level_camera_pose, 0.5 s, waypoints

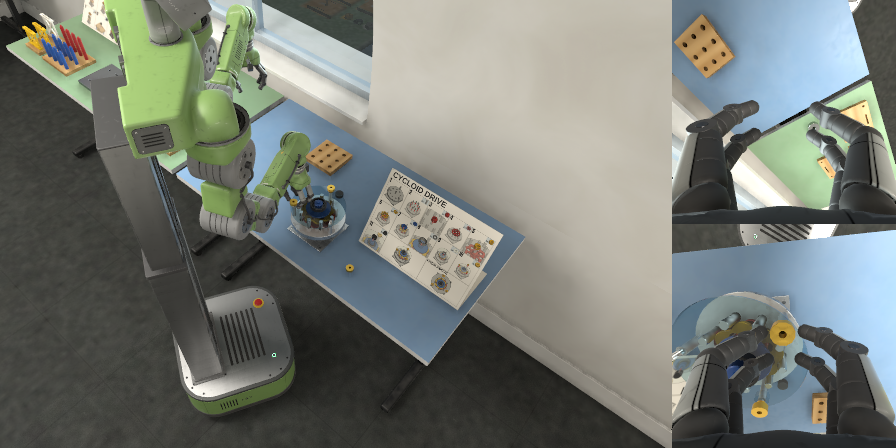R -86 1320 1166, 0 100 0, -73 0 69, 33, tips 18 -25 147, 18 24 147, -18 20 146, -18 -21 146. L -269 1112 1521, 1 100 0, -96 1 -28, 56, tips 19 36 146, 18 -36 146, -18 -36 146, -18 36 146. Base. Camera 1462, 3 78 63, 100 -4 0
R479830541500600500427500569033t500500500i500500500m500500500r500500500 L433778630501600500404501472056t500500500i500500500m500500500r500500500 B500500500

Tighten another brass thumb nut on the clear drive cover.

R473830542500600500409500458032t500501500m500503500r500497501
